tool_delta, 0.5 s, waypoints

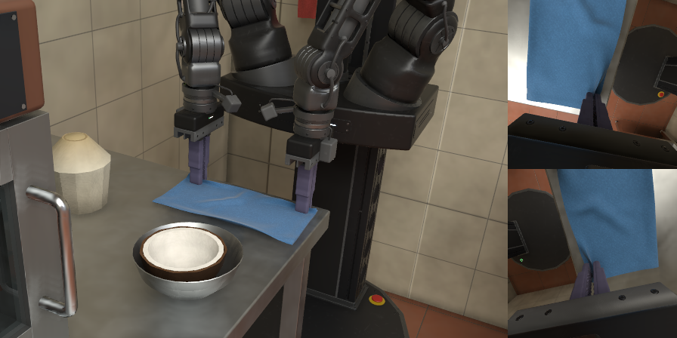R -81 518 1076, 0 100 -1, -44 -1 -90, 7. L 122 518 979, 0 100 0, 44 1 90, 3. Camera 532, 2 42 91, 100 -6 0

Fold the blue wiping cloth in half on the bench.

R500509484500500500493 L500491484500500500497
